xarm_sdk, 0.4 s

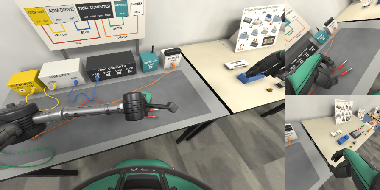R 419 -407 237, 5 32 -95, 68 -70 -20, 19, tips 17 49 121, 21 82 126, 4 83 125, -10 40 66, -21 39 59. L 356 -22 88, -3 -8 -100, -99 12 2, 27, tips 15 -26 124, 24 -68 125, 7 -67 125, -10 -40 66, -22 -39 59. Base. Head 0 49. Camera 115 -1 527, 59 0 -80, 0 -100 0
right.set_servo_cartesian([419.5, -407.4, 236.7, -167.9, -14.6, 41.2])
right.set_gripper_position(166)
right.move_thumb(16.8, 48.8, 121.0)
right.move_index(21.0, 82.3, 125.6)
right.move_middle(4.1, 82.8, 125.3)
right.move_ring(-10.1, 40.1, 66.2)
right.move_little(-21.0, 39.4, 59.2)
left.set_servo_cartesian([355.8, -21.7, 88.2, 179.0, -5.0, -96.7])
left.set_gripper_position(237)
left.move_thumb(14.9, -25.7, 124.5)
left.move_index(23.8, -67.6, 125.4)
left.move_middle(6.8, -67.5, 125.4)
left.move_ring(-9.8, -40.2, 66.1)
left.move_little(-21.7, -38.7, 59.2)
base.move(0.0, 0.0, 0.0)
head.move(0.0, 48.6)

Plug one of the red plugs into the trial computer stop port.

right.set_servo_cartesian([419.5, -406.8, 237.0, -167.9, -14.5, 41.3])
right.set_gripper_position(167)
right.move_thumb(16.4, 48.2, 120.9)
right.move_index(21.0, 82.4, 125.6)
right.move_middle(4.1, 83.0, 125.9)
right.move_ring(-10.2, 40.2, 65.3)
right.move_little(-21.5, 39.5, 58.5)
left.set_servo_cartesian([359.8, -19.9, 68.9, 179.1, -5.1, -96.7])
left.set_gripper_position(239)
left.move_thumb(15.1, -25.6, 124.5)
left.move_index(23.7, -68.5, 125.6)
left.move_middle(6.8, -67.4, 125.4)
left.move_ring(-9.8, -40.3, 66.8)
left.move_little(-21.4, -38.6, 59.1)
head.move(-0.1, 48.5)
